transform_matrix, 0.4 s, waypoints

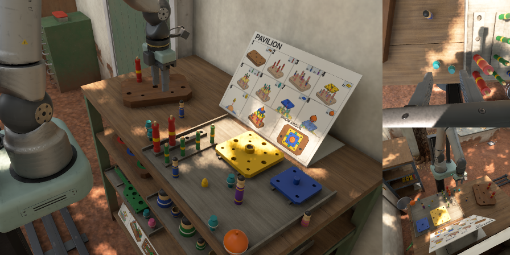R 424 52 1047, 0 0 -100, 5 -100 0, 42. Base. Camera -2 -743 1533, 46 67 -59, 83 -56 0
matrix: 0.998 0.055 -0.001 0.424 0.055 -0.998 0.003 0.052 -0.001 -0.003 -1.000 1.047; gripper: 0.042
base: 0.000 0.000 0.000

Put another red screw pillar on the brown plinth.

matrix: 0.877 0.480 -0.005 0.410 0.480 -0.877 -0.002 -0.012 -0.005 -0.001 -1.000 1.045
